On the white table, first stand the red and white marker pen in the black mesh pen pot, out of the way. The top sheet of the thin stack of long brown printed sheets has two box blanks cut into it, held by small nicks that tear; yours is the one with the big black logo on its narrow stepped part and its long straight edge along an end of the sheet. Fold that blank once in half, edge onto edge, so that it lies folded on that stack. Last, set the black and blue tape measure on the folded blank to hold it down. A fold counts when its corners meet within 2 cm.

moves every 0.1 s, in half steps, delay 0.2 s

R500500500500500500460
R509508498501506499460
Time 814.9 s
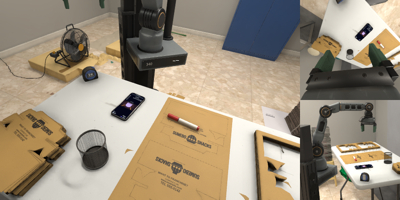C542 R449537399500600501593500536094e493491470

R520520493504518496460
R532530488505528493460
R539536487505532493466
R542538487507534493500
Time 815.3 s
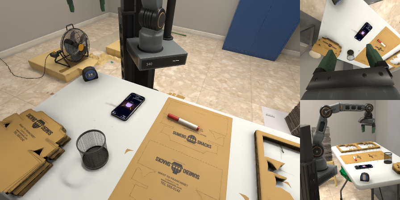C542 R453541397503600503597497525073e494491469

R540540485506536492500
R540542485506536492500
R542540487508536490500
R543540485508536490500
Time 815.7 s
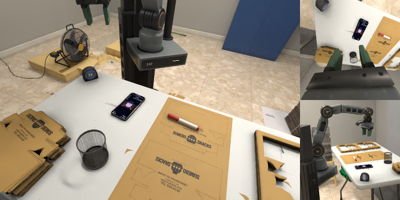C542 R461550395509599506600491498048e494492467

R542540484506536492500
R542540484506536492500
R542538484506536492500
R542540484506536492500
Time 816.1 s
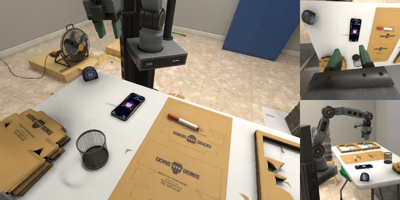C542 R471558391517598507595486471048e494493463

R542540484506536492500
R542540484506536492500
R542538484506536492500
R542538484506536492500
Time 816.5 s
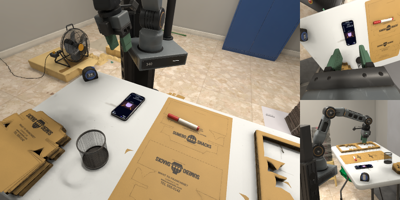C542 R480567388524597507582483446048e495494460

R542540484506536492500
R542540484506536492500
R542540484508536490500
R542538484508536490500
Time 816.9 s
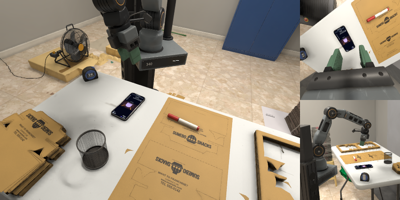C542 R489576384531595504563482425048e496496456

R539540484506536492500
R541540482505536493500
R542538484506536492500
R542538484506536492500
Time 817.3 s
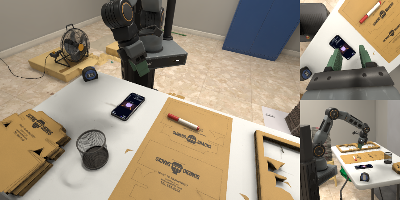C542 R498584380537593499539483410048e497497452

R541540482506536492500
R541540482506536492500
R539540484506536492500
R539540484506536492500
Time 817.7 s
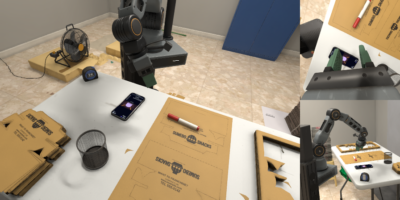C542 R507593377542591493513486402048e498500448

R541538482506536492500
R541538482506536492500
R541540482506536492500
R541540482506536492500
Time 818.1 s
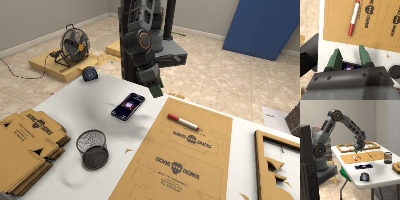C542 R516602373544589486485491402048e501503444

R539538484507536493500
R535536485507534493500
R530530486505528493500
R520520490502518496500
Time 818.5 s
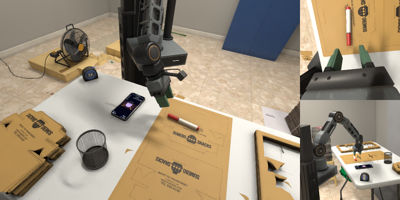C542 R524610369544587479459498409048e504506439

R509508498
R501502501500502500500
hold
hold
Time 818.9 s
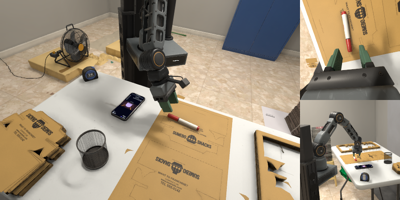C542 R527613368544587476451500413048e505508437

R506510497
R513528496
R519540494
R520544495
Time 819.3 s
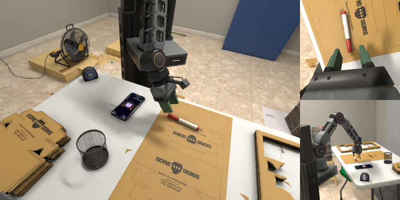C542 R528616368544587476451500413048e506509435

R519542497
R517538498
R511524498
hold
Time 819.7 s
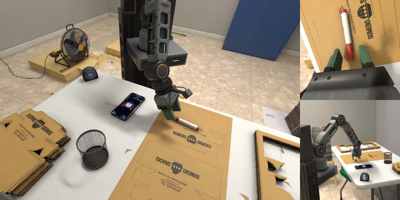C542 R532625367544587476451500413048e508515430

hold
R500500500500500500460
R500500500500500500460
R500500500500500500460
hold
R500500500500500500460
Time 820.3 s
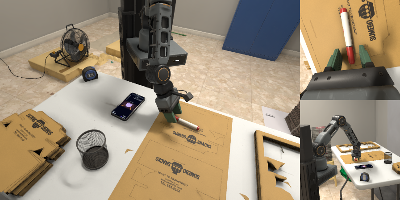C542 R533626367544587476451500413047e509515430

R500500500500500500466
hold
hold
hold
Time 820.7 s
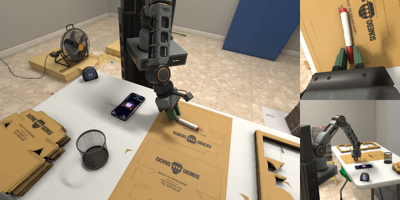C542 R533626367544587476451500413018e509515430

hold
R498476504497494508500
R495450510495488518500
R492432512496482525500
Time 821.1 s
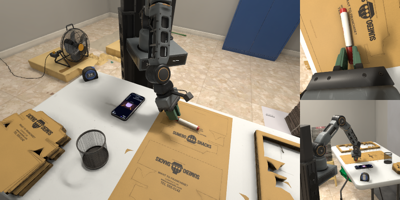C542 R532625367543587476452500412017e509514431

R487430509496480528500
R481436503494480529500
R476446500494480529500
R468456494494480529500
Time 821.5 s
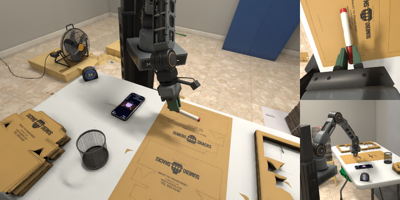C542 R530611369529593477465488407017e510505441

R464464490493480531500
R461470487493480531500
R460474482496478531500
R457476482496478531500
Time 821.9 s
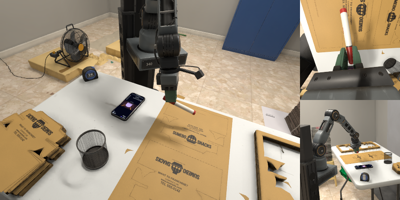C542 R523602367512596475484477404017e510501445

R457476482493480531500
R458474484493480531500
R459474481493480531500
R459474481493480531500
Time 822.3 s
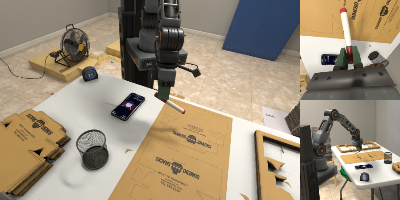C542 R514597364494596471505472404017e510500447

R459474481494480529500
R457474482494480529500
R457476482494480529500
R460474482493480531500
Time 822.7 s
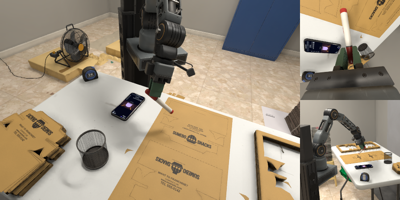C542 R505591359478591465526471408017e509500448

R460472482493480531500
R460472482493480531500
R459474481494480529500
R460474479494478529500
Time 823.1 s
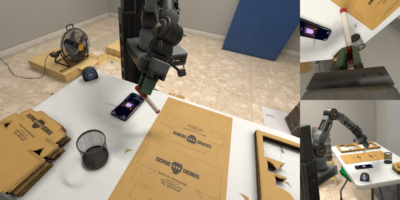C542 R496585356465583456546475415017e509499449

R460472479491478529500
R460470482491480529500
R460472482493480531500
R459474478494480529500
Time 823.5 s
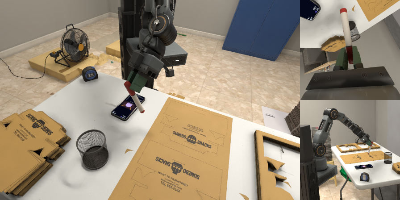C542 R487580351456571445564483425017e507498450

R456474469494480529500
R450478451494482527500
R444484432495486521500
R444494416497492511500
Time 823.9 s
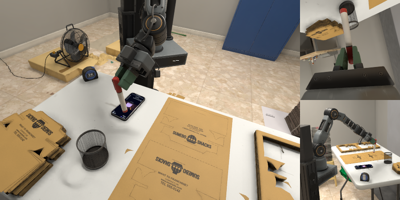C542 R478574346450558436577495436017e504500447

R450502411
R459506421499500501500
R468506437
R484502464
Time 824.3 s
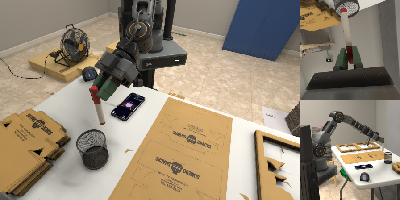C542 R467573328450554432580500440017e500510435

hold
hold
hold
hold
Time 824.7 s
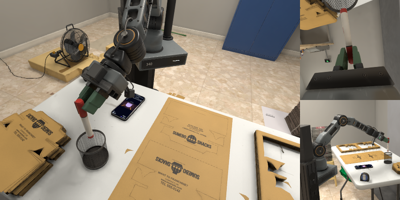C542 R463574321449553432580500440017e498513432

R500528500
R501558501
R501578501
R503580503
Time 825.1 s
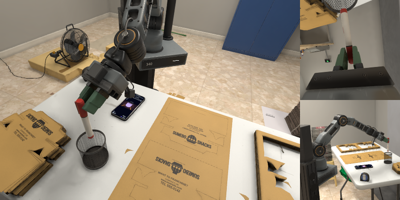C542 R464578322449553432580500440017e498515430

R503576503
R501568501
R501554501
R501542501
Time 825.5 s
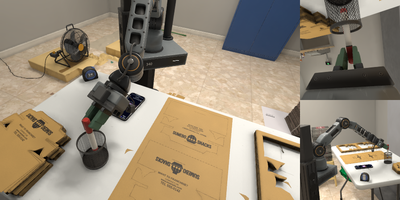C542 R464594322449553432580500440017e498522425

R501522501
hold
hold
R500500500
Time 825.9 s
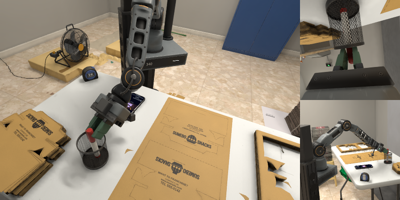C542 R464601322449553432580500440017e498525423

hold
R500500500500500500517
hold
hold
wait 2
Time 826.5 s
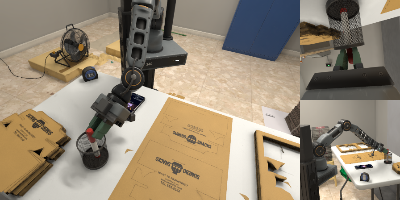C542 R464601322450553432580500440022e498525423

hold
hold
hold
hold
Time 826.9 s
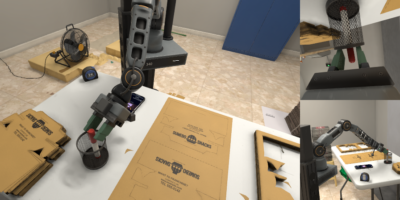C542 R464601322450553432580500440034e498525423

hold
hold
hold
hold
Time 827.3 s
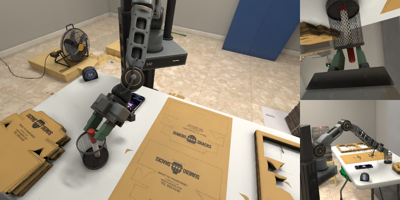C542 R464601322450553432580500440034e498525423

R511476515500500500528
R522450534
R528430550501500499500
R524432562506502495500
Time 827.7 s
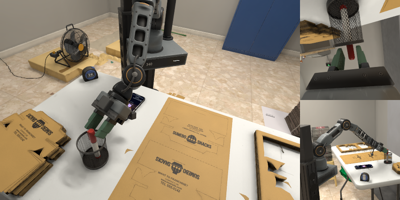C542 R466596325450553432580500440034e499520427

R503450578513506488500
R481472592519510480500
R465488596524512476500
R462494596525512474500
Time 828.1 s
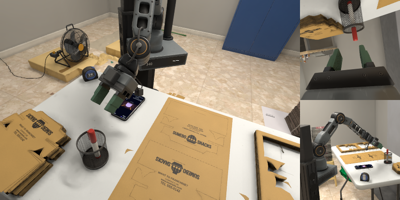C542 R468585342452563439578498437058e500505440

R462498599525512474500
R461498600525512474500
R461500600524512476500
R462502601522512477500
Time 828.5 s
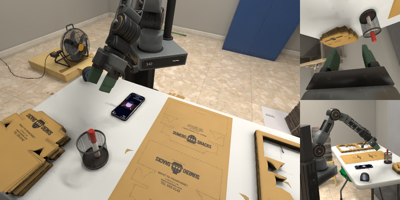C542 R459584363460580455571496430062e496497453

R462508601521510478500
R461514600519510483500
R461524600516510485500
R459530598513508488500
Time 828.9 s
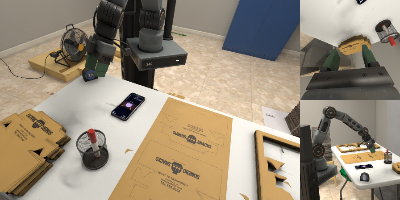C542 R451586384470591470565496424062e494493463

R459536596510506491500
R460540593509506495500
R461540591506506497500
R462540593506504497500
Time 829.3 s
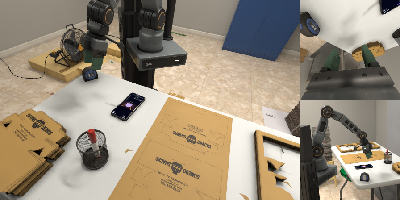C542 R443593405476595479561498421062e491492469

R462542593507504496500
R463542587506506495500
R468536578504504496500
R474528564504504499500
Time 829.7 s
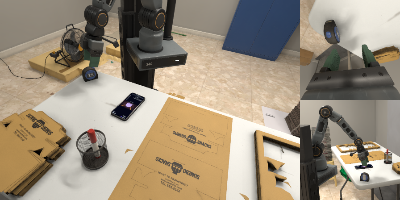C542 R435602424478596483558499419062e487492472

R485516537
hold
hold
R500500500
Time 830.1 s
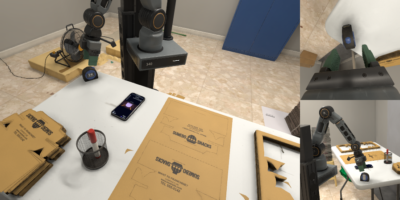C542 R432606433479597485557500418062e484492473

R497504500
R493524498
R488546495
R483558493
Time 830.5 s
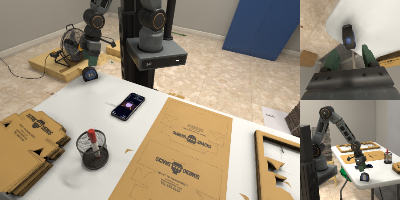C542 R431608433479597485557500418062e482493472

R485558495
R488552495
R490544495
R495526497
